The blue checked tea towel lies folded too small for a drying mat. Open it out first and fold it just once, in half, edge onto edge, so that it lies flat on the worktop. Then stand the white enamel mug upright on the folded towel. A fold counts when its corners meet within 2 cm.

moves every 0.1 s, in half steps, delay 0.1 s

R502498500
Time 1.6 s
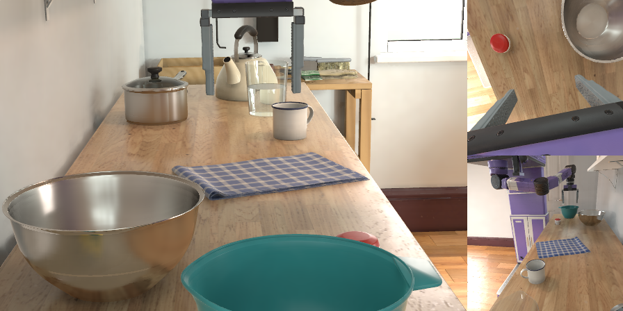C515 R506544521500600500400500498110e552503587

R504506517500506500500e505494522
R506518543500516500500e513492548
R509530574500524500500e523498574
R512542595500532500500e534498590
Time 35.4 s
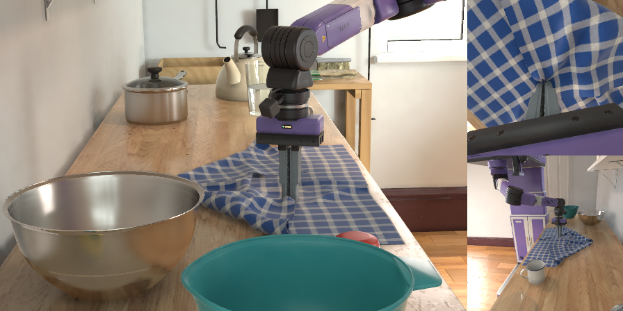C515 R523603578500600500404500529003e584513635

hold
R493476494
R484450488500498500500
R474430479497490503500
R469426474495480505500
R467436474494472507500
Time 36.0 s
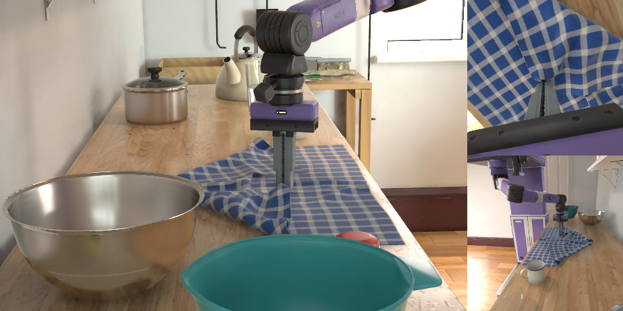C515 R520594576499600499403499526003e581509634

R465448473494466509500
R465456473491464510500
R465460473491464510500
R463464473493464511500
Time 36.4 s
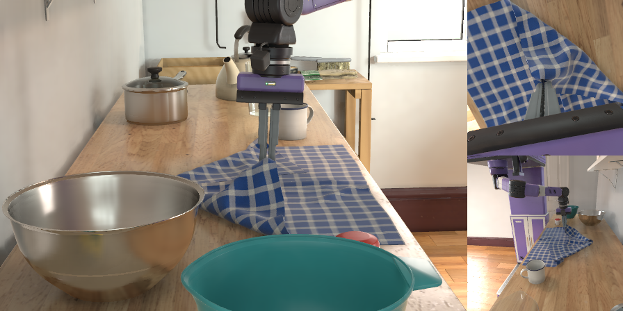C515 R511582569493599492400493499003e578502632

R464468471495464513500
R462470470495466513500
R458474467495466513500
R457478467495464513500
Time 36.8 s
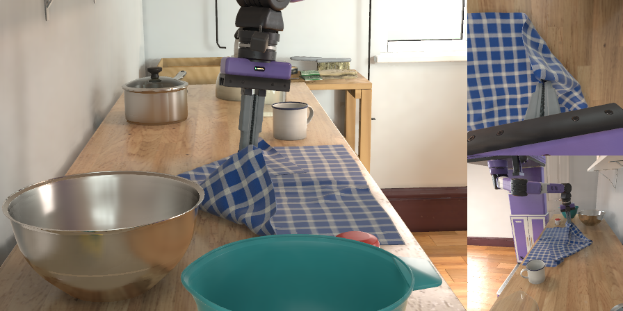C515 R502575563488598485405484473003e574501628

R458482467494464515500
R458484467496466516500
R455486466496466516500
R455490464496466517500
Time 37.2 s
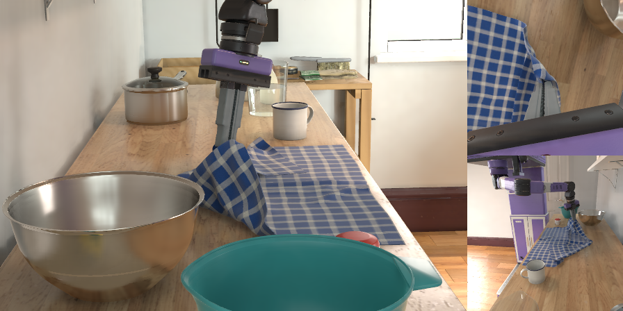C515 R492572556482596478418473450003e570502624

R457496467498468518500
R457500465500468518500
R457500465500466518500
R457504467497466520500
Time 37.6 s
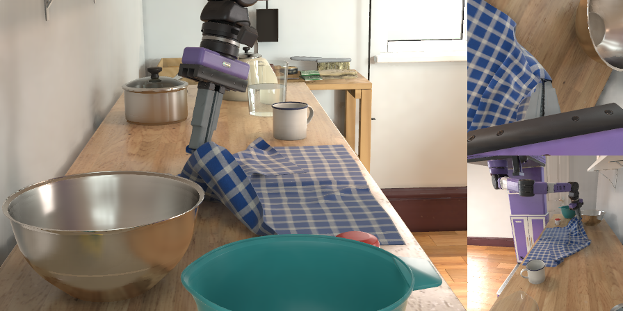C515 R483572550477593472434464434003e567503619

R458508467499468520500
R460514470501468521500
R460516470501468521500
R463518473501470521500
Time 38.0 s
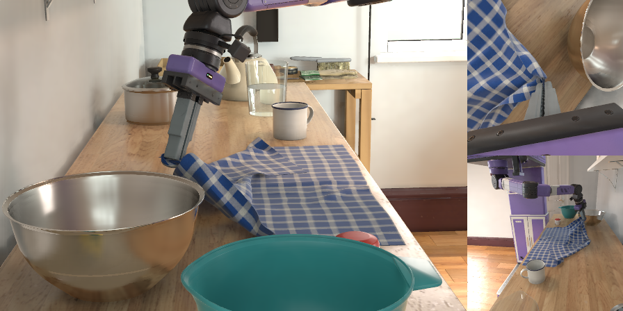C515 R473575542472589465462456419003e563508611

R466522471501470523500
R465526473501470523500
R463536473503470523500
R460554468503474521500
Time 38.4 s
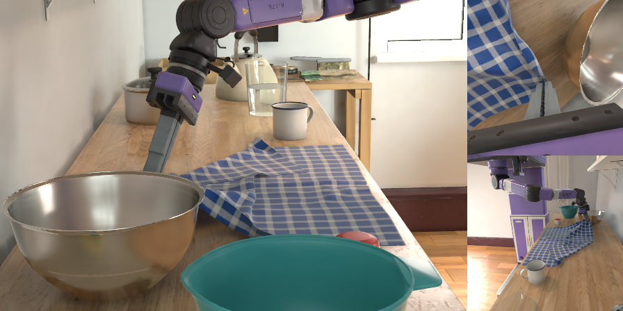C515 R464581536467585458489453413003e561515604

R458570467502480517500
R467566474
R481550483
R493526494
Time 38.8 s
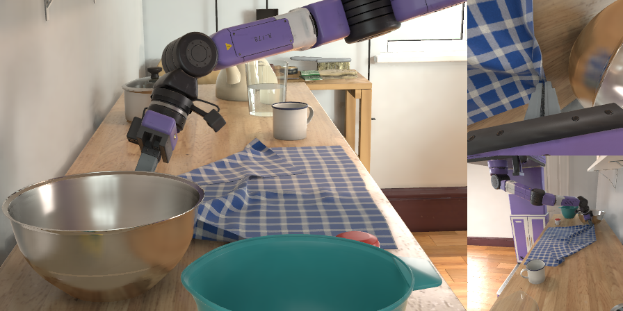C515 R456595530464582455504453412003e558522591

hold
hold
hold
hold
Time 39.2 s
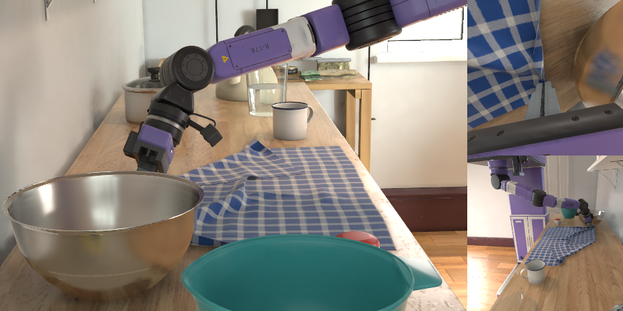C515 R456597530464582455504453412003e558523591

R486502499
R474506498500500500527
R483504496
hold
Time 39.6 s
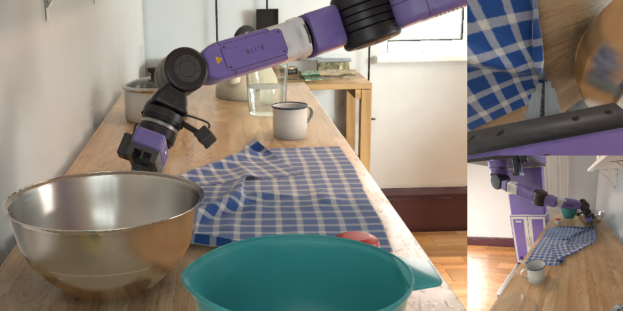C515 R452598529464582455503453412005e556523584

hold
R503492503
R510474511
R515454516
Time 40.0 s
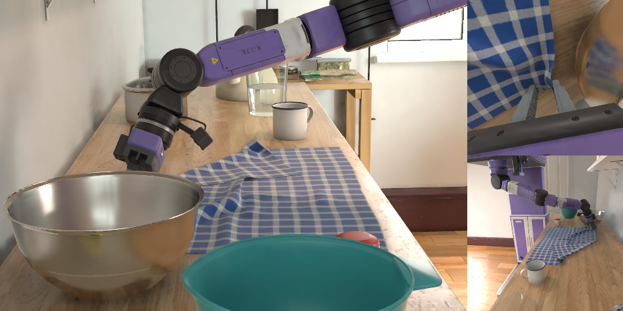C515 R452598530464582455503453412030e556522584

R518448519
R517454516
R512470511
hold
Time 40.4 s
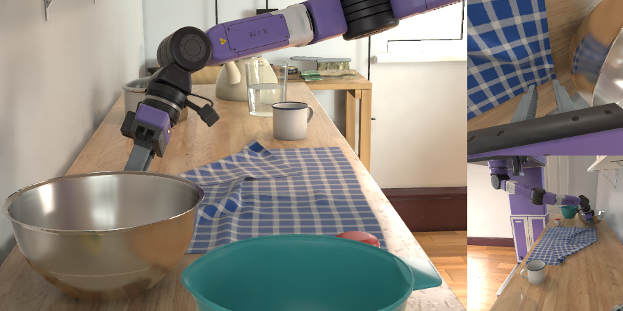C515 R455589533464582456503453412030e558519595

hold
hold
R520484521501506494512
R538474548501514488500
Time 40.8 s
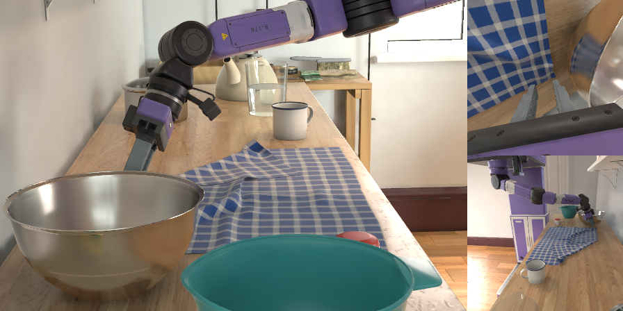C515 R457587535465583456501454411030e559517598

R557476578501524480500
R571484591502530476500e540486584
R577492601504532474500
R580498604504534474500
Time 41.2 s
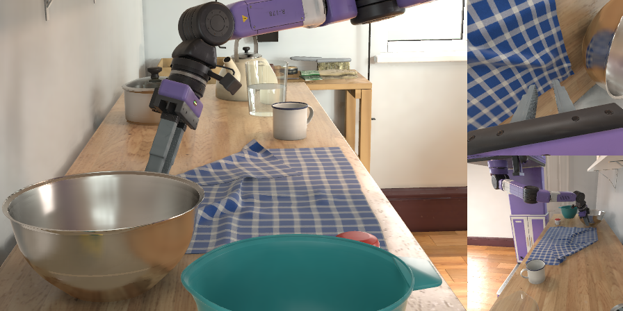C515 R468583551469587463479456413030e565514612

R580500604504534474500
R580498604504534474500
R578500601506534475500
R578500603508534477500
